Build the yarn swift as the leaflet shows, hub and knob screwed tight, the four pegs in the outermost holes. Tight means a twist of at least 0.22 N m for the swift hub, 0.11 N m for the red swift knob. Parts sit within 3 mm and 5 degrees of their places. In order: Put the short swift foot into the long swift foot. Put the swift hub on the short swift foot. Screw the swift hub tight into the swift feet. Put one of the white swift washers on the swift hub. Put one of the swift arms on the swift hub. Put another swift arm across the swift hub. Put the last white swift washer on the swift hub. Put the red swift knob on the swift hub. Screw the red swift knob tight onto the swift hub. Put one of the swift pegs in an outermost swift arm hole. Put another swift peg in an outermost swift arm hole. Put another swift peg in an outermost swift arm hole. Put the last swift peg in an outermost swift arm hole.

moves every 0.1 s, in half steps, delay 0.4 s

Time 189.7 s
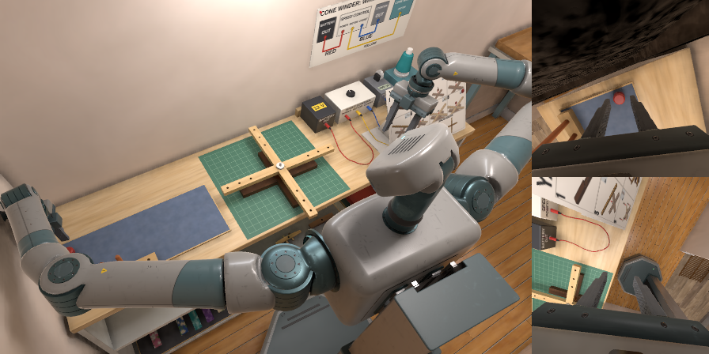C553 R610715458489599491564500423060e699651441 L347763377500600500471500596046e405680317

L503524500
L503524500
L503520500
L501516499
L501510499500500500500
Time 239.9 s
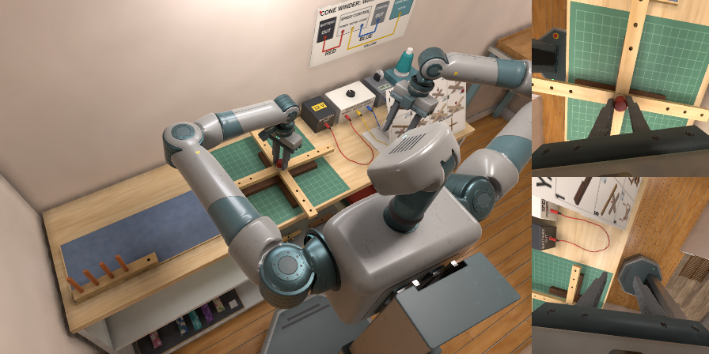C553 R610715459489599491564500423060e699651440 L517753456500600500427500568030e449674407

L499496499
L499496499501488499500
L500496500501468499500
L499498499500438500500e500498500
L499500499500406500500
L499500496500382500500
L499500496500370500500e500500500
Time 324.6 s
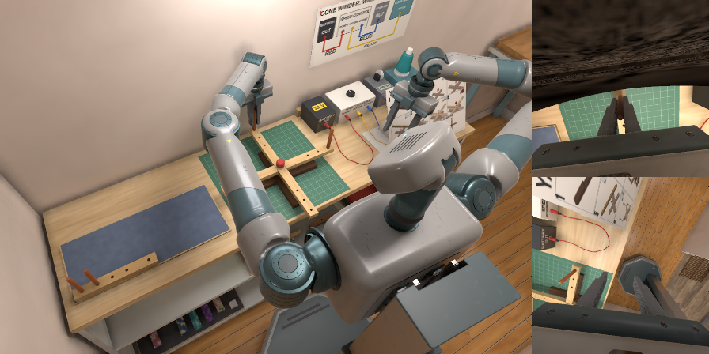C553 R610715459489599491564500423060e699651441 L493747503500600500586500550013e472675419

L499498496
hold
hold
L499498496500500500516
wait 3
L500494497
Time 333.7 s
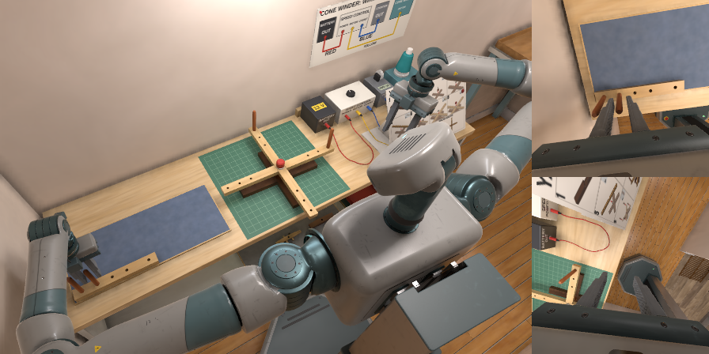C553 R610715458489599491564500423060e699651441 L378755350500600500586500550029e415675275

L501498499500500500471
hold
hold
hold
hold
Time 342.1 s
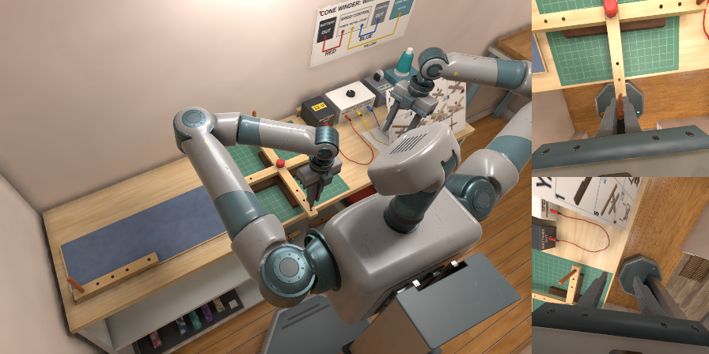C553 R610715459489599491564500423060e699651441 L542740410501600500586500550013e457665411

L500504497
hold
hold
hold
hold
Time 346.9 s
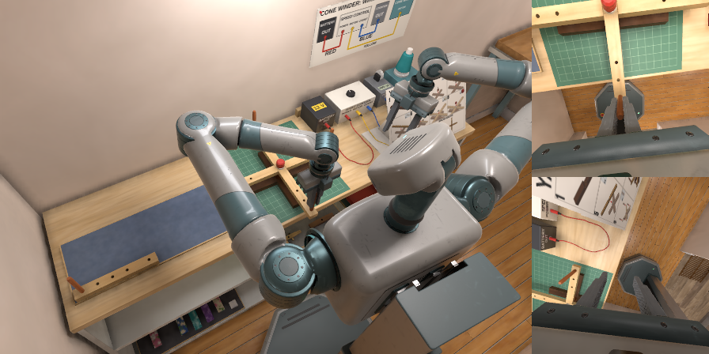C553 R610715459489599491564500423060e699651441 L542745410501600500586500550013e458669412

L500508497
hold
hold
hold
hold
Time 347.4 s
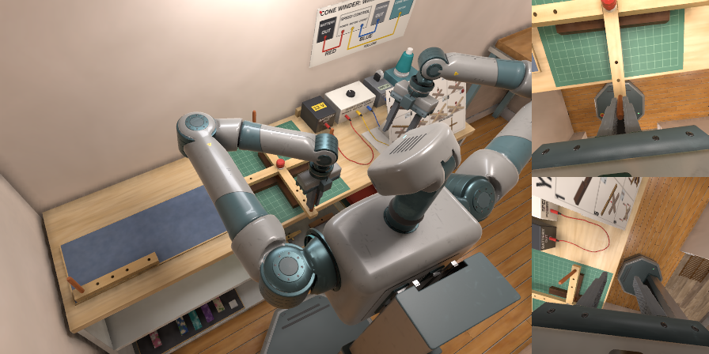C553 R610715459489599491564500423060e699651441 L542747410501600500586500550013e458670412

hold
L497498497500500500516
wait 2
L500498497
L500496497
L500490497
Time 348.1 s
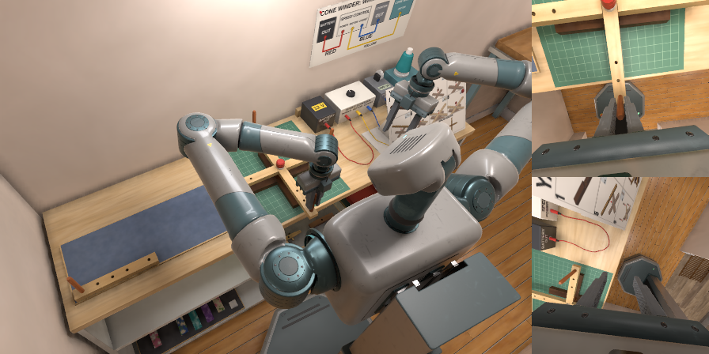C553 R610715459489599491564500423060e699651441 L542747410501600499586500550028e458671412

L500478497
L500464497
L499446499
L499430499
L497424497
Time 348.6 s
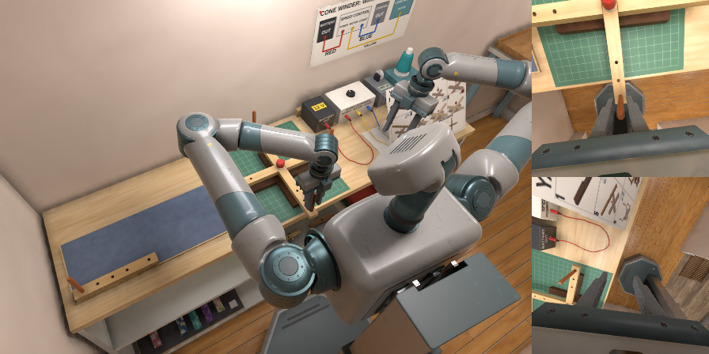C553 R610715459489599491564500423060e699651441 L542746410501600499586500550029e458670412

L499428499
L500442497
L500460497
L500474497
hold
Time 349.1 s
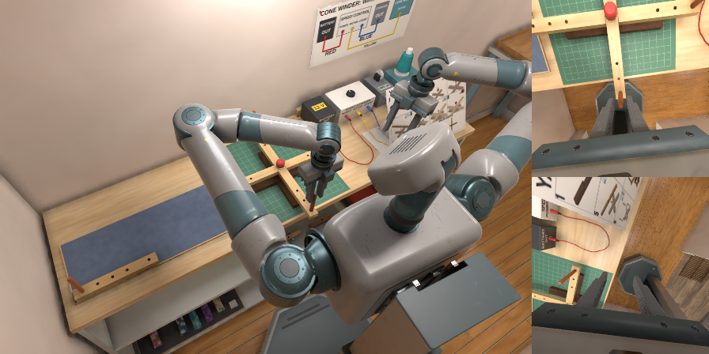C553 R610715459489599491564500423060e699651441 L542735410501600500586500551029e457663411

hold
hold
hold
L492498497
L480498497
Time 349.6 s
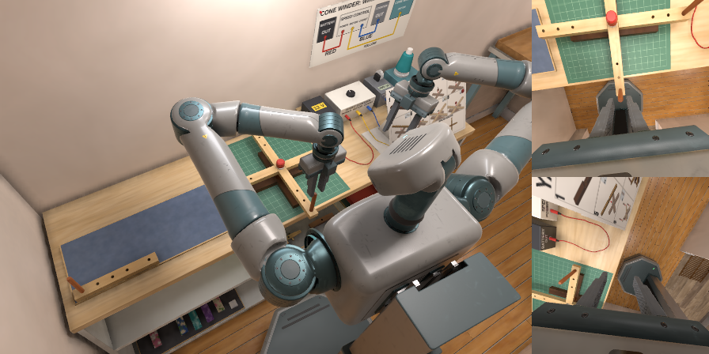C553 R610715459489599491564500423060e699651441 L542728410501600499586500550029e457657410

L460498497
L441498497
L417496498
L395494497e407502426
L376492497
L361492494
L357496487
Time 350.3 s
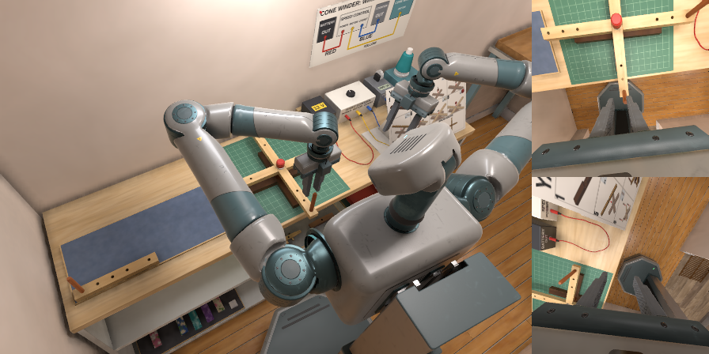C553 R610715459489599491564500423060e699651441 L539728410501600499586500550029e452657407

L356498480
L360500473
L360500470
L359500468
L356500466
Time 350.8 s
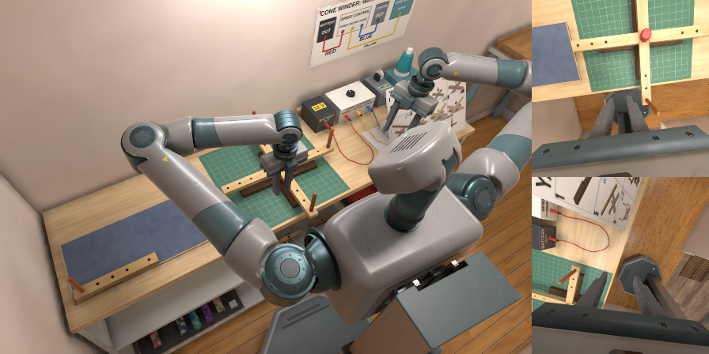C553 R610715459489599491564500423060e699651441 L513727410501600500586499550029e430659387

L357500459
L362502452
L364504443e467518347
L366506436e476516346
L366506430
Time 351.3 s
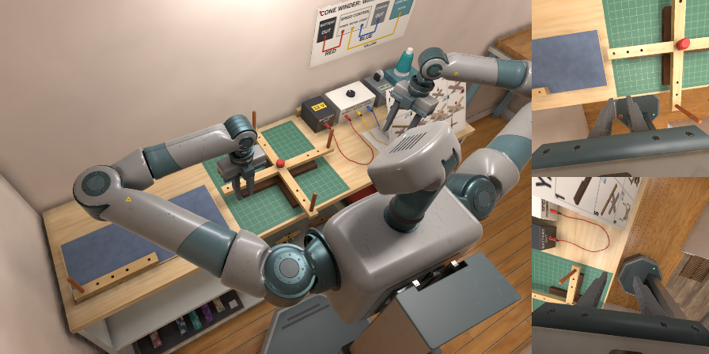C553 R610715459489599491564500423060e699651441 L484727405501600500586499550029e413663358

L367506429
L369504427
L372506427
L373506429
L373506432
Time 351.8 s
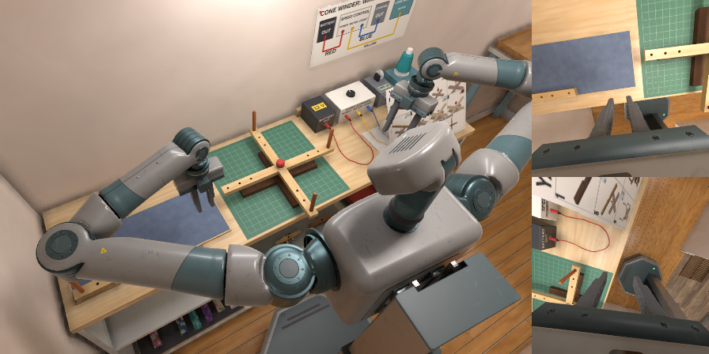C553 R610715459489599491564500423060e699651441 L456728394501600500586499550029e405667325

L373504432
L373502429
L373504426
L372504425
L373508426
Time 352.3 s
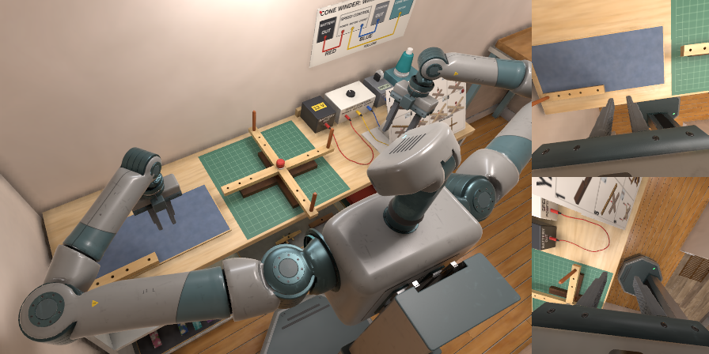C553 R610715458489599491564500423060e699651441 L429729379502600500586499550029e407672298

L372508427
L374512427
L377516428
L387524432
L398530435
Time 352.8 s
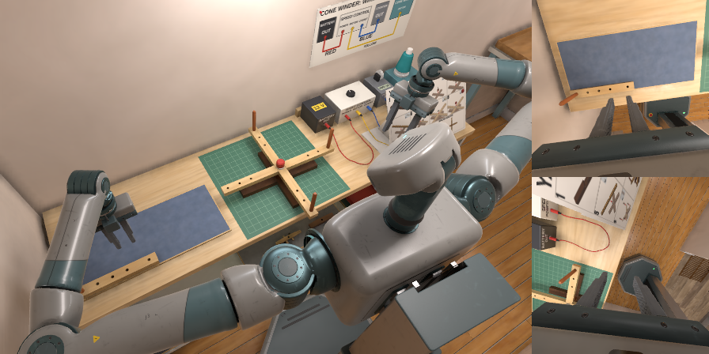C553 R610715458489599491564500423060e699651441 L403731365502600500586499550029e412674281

L415532446
L431530456
L451522467
L468512479
L484504487
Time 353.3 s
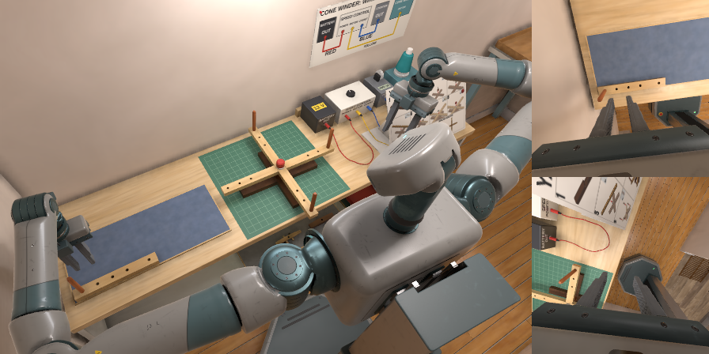C553 R610715458489599491564500423060e699651441 L378735350502600500586499550029e415674275

L494500494
hold
hold
hold
hold
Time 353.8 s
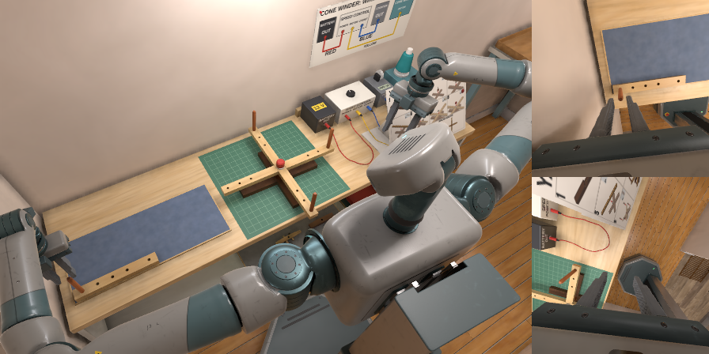C553 R609715458489599491564500423060e699651441 L368739344501600500586499550029e415674274

hold
hold
hold
L506496500
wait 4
L504502501
L504510504
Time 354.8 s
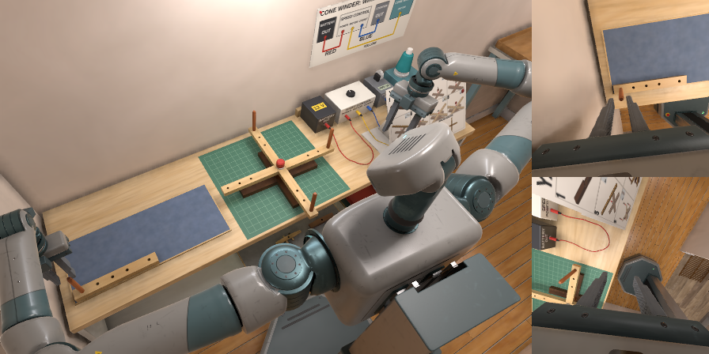C553 R609715458489599491564500423060e699651441 L368739344501600499586500550029e415674274

L506524506
L504536504
L504544501
L506548500
L504548499
L504548499
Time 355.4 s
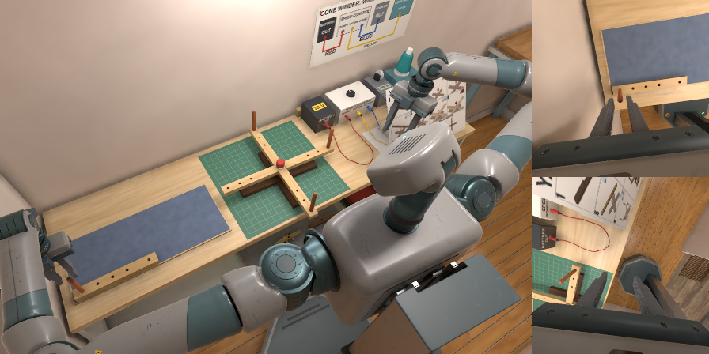C553 R610715458489599491564500423060e699651441 L368742344501600499586500550029e415674274

L503546500
L501546499
L501536499
L501526499
L503514500
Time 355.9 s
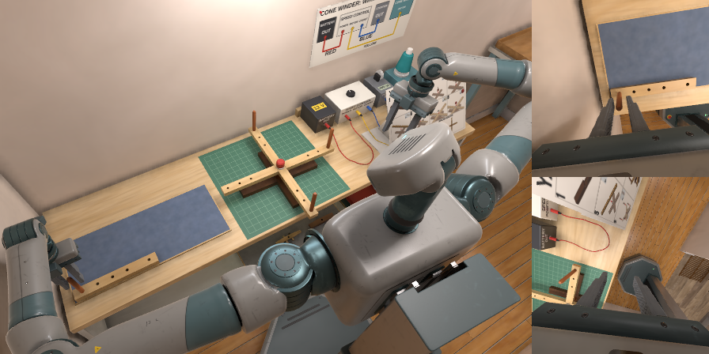C553 R610715458489599491564500423060e699651441 L369752345501600499586500550029e415675275

hold
hold
hold
L501498499501500501471
hold
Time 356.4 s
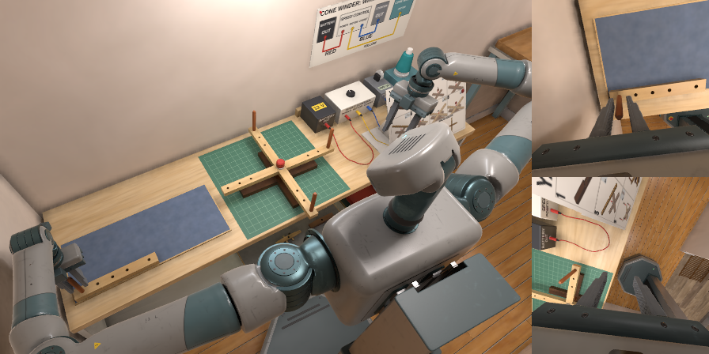C553 R609715458489599491564500423060e699651441 L369759345501600499586499550029e415675276

hold
L501496499500500500500
hold
hold
L503498500
hold
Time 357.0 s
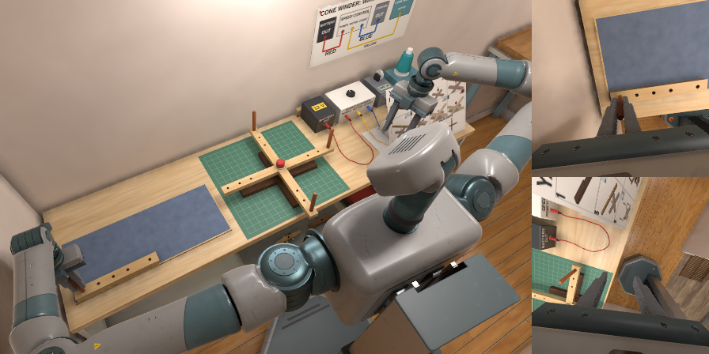C553 R610715458489599491564500423060e699651441 L369759345500600500586500550013e415675275

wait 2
L501490499
L501482499
L501464499
L503450497
L506434500
L513426507
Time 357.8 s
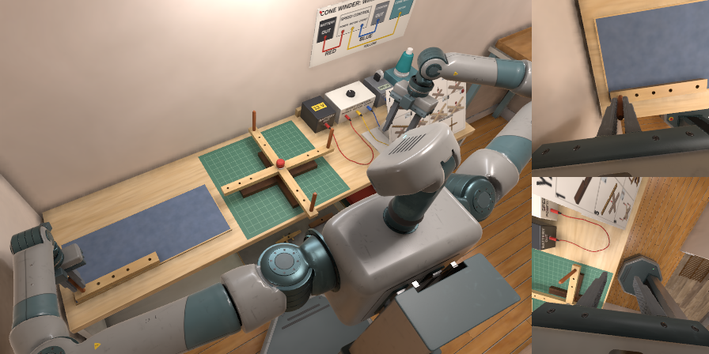C553 R609715458489599491564500423060e699651441 L369758345501600500586500550013e415675275

L535426524
L561432541
L583440558
L599448568
L606458575
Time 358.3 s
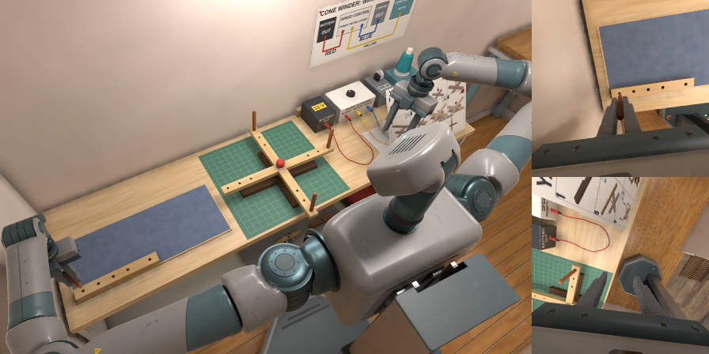C553 R610715458489599491564500423060e699651441 L369747345500600500586500550013e415674274

L609466581
L607478585
L604486591
L604492591
Re499500501 L606496592e474500588
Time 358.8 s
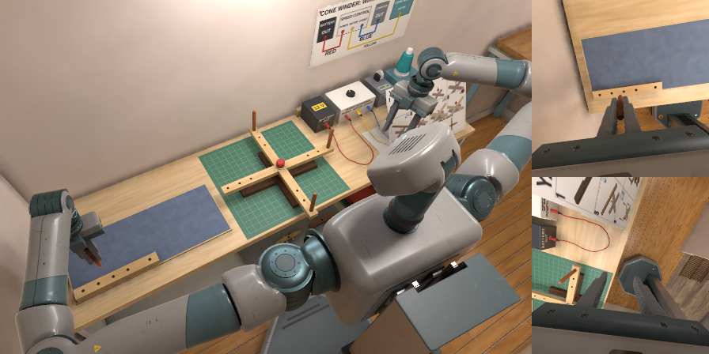C553 R610715458489599491564500423060e699651441 L387737358500600500586500551013e414674277

L606498592
L606498592
L606496592
L606496592
L606496592
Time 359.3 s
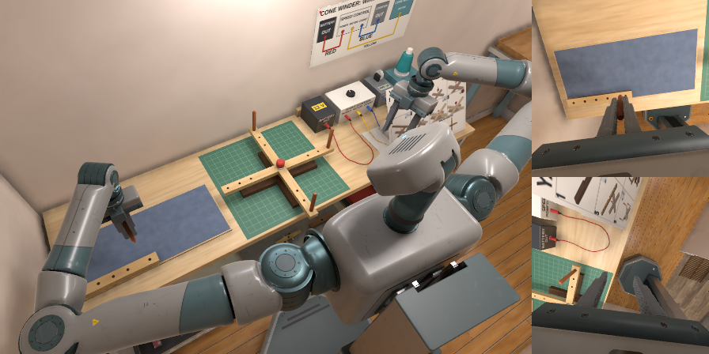C553 R610715459489599491564500423060e699651441 L408735377500600499586500551013e409675291

L606498589e494500624
L606500589e500498630
L603500589e508496630
L602498591e514500633
L600498592e521500634
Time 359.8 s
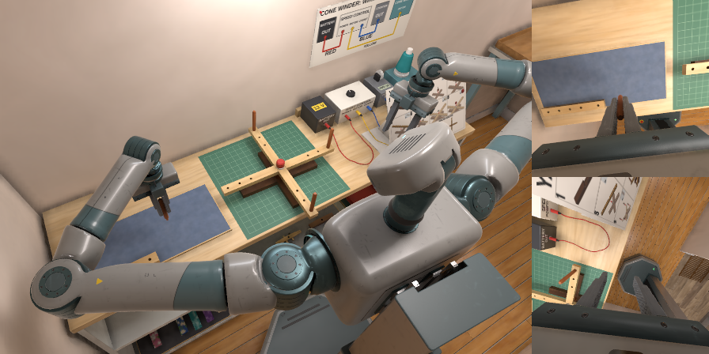C553 R610715459489599491564500423060e699651441 L427734394500600499586500551013e405675313

L599500588e526502629
L596504582e532502623
L587512568
L579520557
L568524545
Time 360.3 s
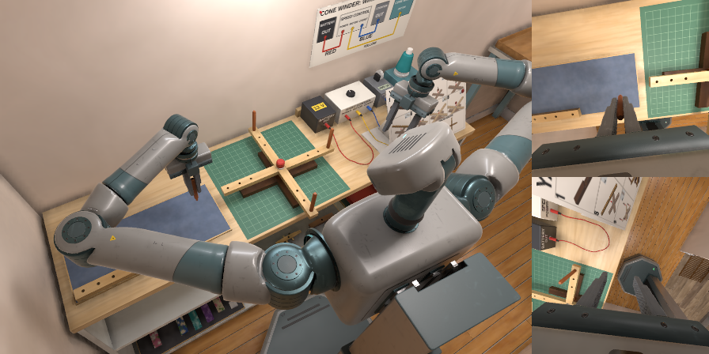C553 R610715459489599491564500423060e699651441 L450734415500600499586500551013e407675339

L558524538
L542520528
L530514518
hold
hold
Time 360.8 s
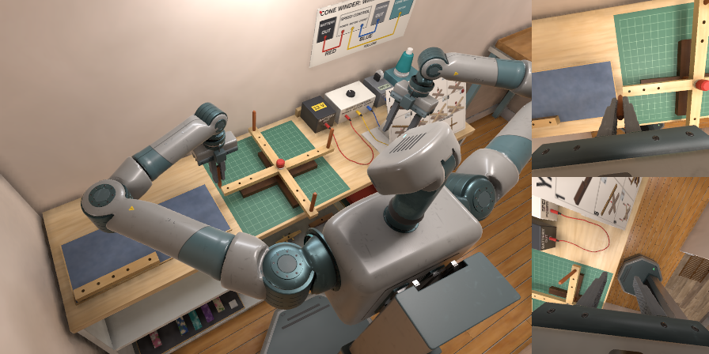C553 R610715459489599491564500423060e699651441 L467738429500600499586500551013e413676361

hold
hold
hold
hold
hold
hold
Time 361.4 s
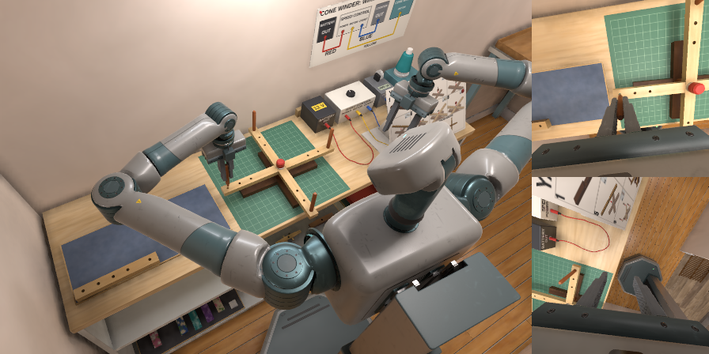C553 R610715459489599491564500423060e699651441 L471740432500600500586500550013e416678367

hold
hold
hold
L497500497
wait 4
L499502496
L499504496
L499508496
L499510496
L500510497
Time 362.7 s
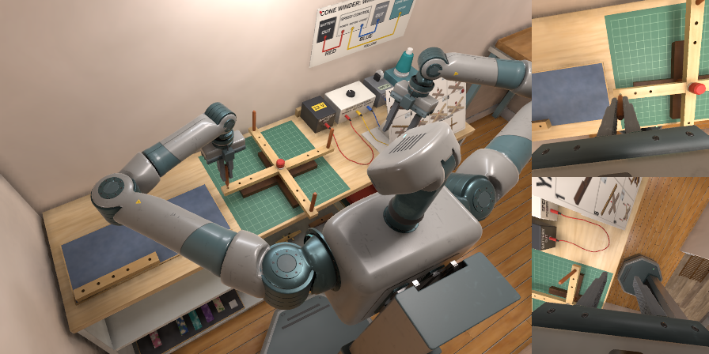C553 R610715459489599491564500423060e699651441 L471740432500600500586500551013e416678367

L500510497
hold
hold
hold
hold
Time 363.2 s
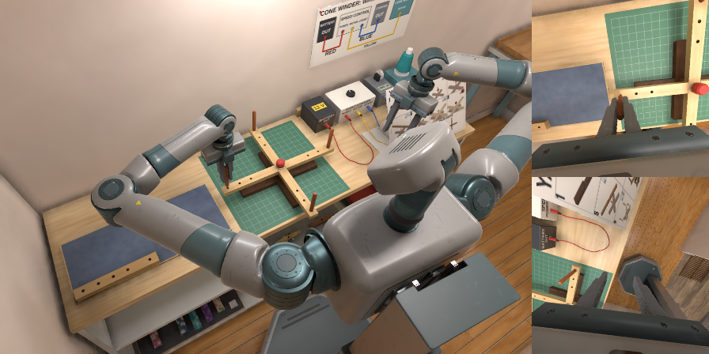C553 R610715459489599491564500423060e699651441 L471742432500600500586500550013e416679367

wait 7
L501502499
L501504499
L501506499
L499506499
L499506499
L500506497
hold
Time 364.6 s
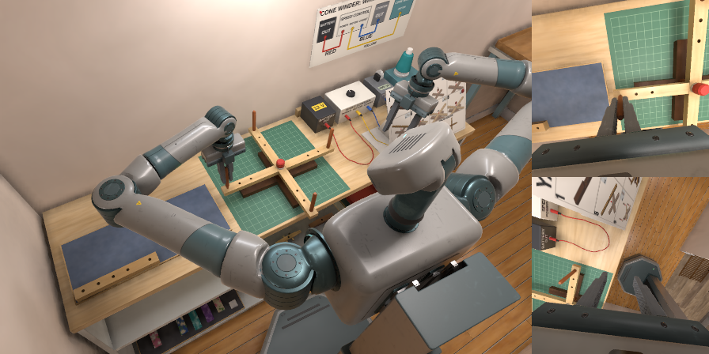C553 R610715459489599491564500423060e699651441 L471743432500600500586500550013e416680367

hold
hold
hold
hold
hold
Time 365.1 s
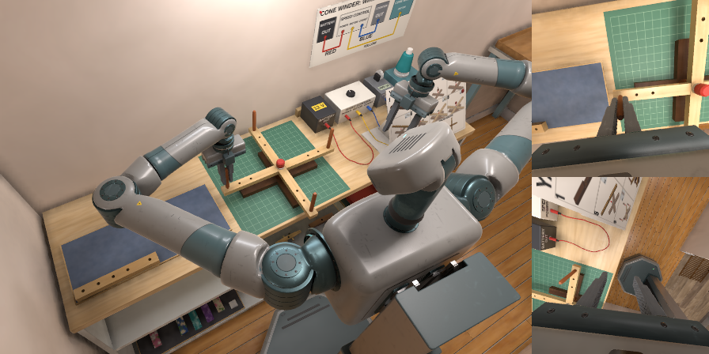C553 R610715459489599491564500423060e699651441 L471745432500600500586500550013e416680367

hold
L499502499
L499504499
L499508499
L500508497
L500508497
L500508497
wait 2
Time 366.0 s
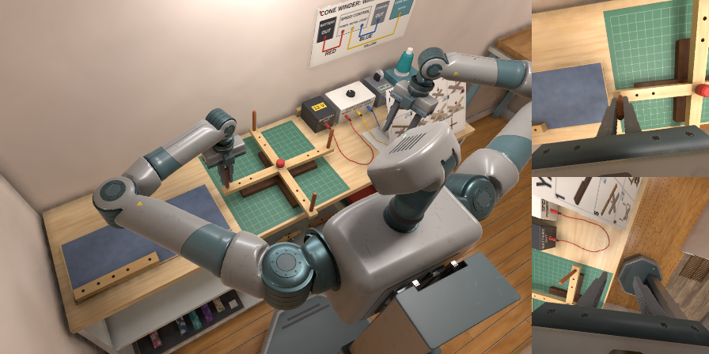C553 R610715459489599491564500423060e699651441 L471746432500600500586500551013e416681367

hold
hold
hold
L500498497500500500516
hold
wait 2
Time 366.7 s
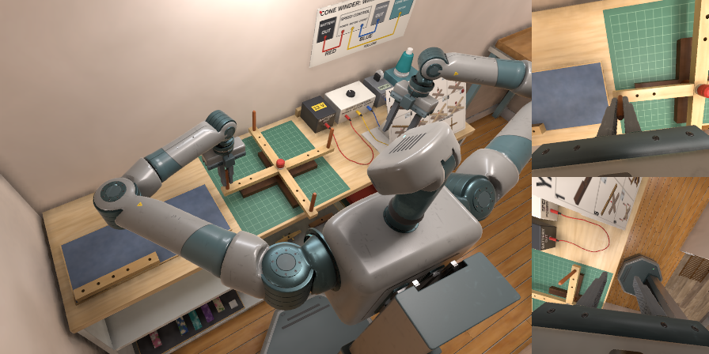C553 R610715459489599491564500423060e699651441 L471747432500600500586500550013e416682367

L500494497
L500486497
L500470497
L500452497
L499430499e501458507
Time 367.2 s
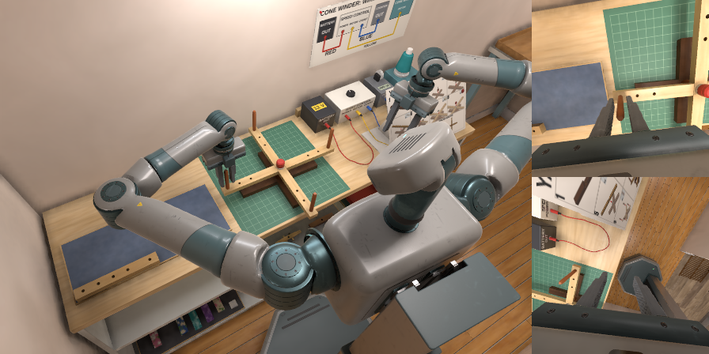C553 R610715459489599491564500423060e699651441 L471747432500600500586500550029e416682367

L500410500
L497394494500500500531
L489384483
L473396459
L454420428
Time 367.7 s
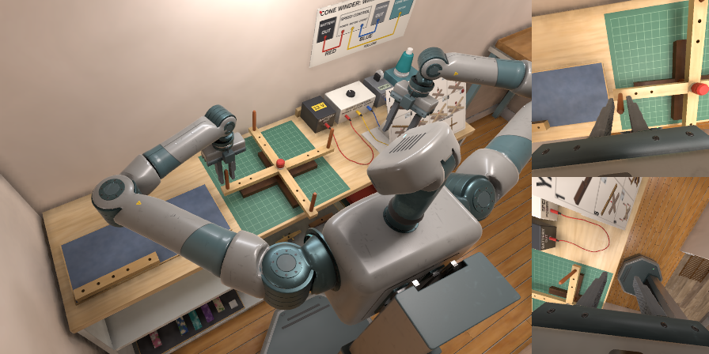C553 R610715459489599491564500423060e699651441 L471741432500600500586500550029e416678367

L438448404
L428466391
L427474389e465492380
L431476394
L438478404
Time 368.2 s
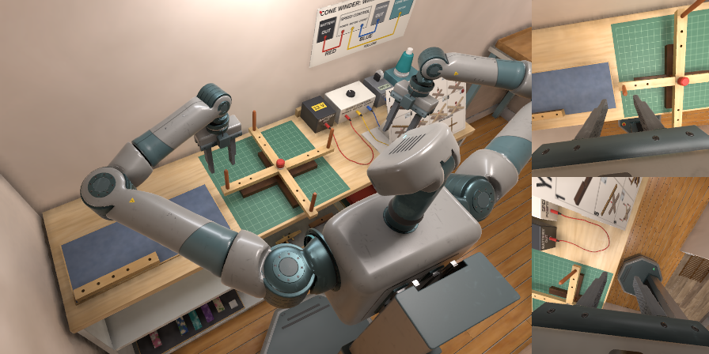C553 R610715459489599491564500423060e699652441 L468720427500600500586500550060e414667362

L449480418
L459484436
L472488455
L482492473
L492496486
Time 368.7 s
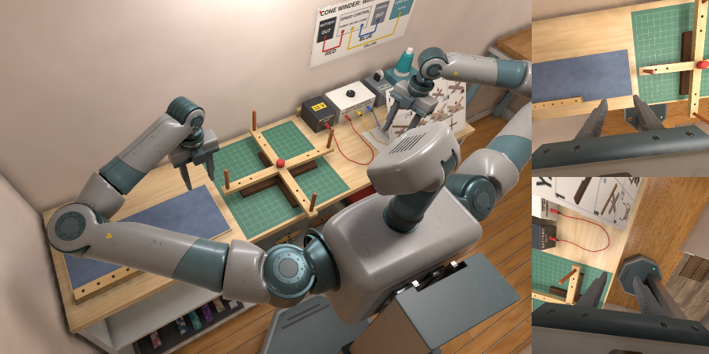C553 R610715458489599491564500423060e699651441 L454714406501600500586499550060e407666337

hold
hold
hold
hold
hold
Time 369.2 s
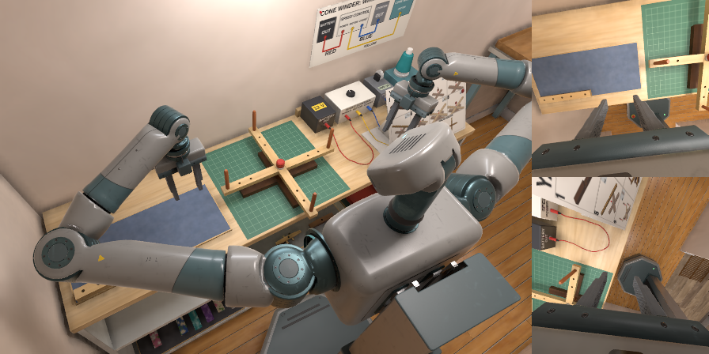C553 R610715458489599491564500423060e699651441 L448712397501600500586499550060e406666326

hold
hold
hold
hold
hold
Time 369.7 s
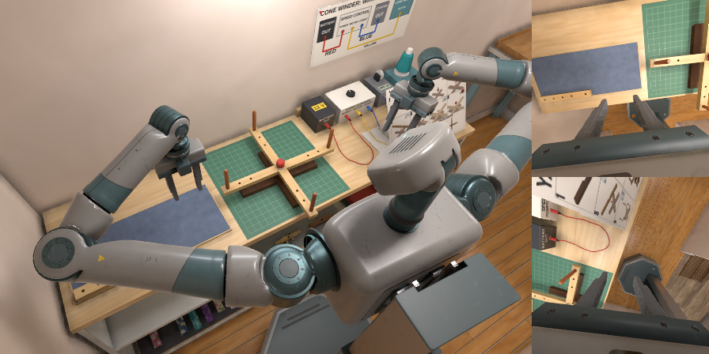C553 R610715459489599491564500423060e699651441 L447712397500600500586500550060e406666326

hold
hold
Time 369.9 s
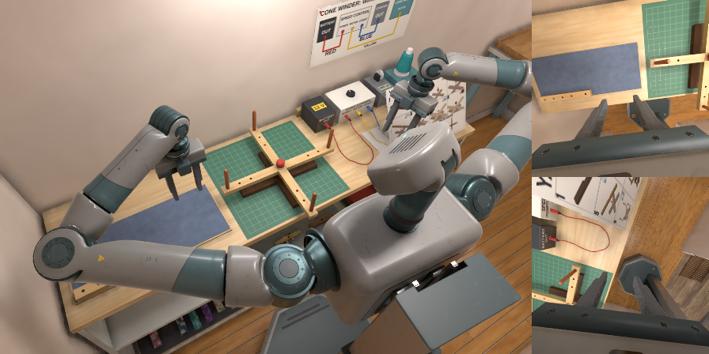C553 R610715459489599491564500423060e699651441 L447712397500600500586500550060e406666326

hold
hold
hold
hold
L500498497
done
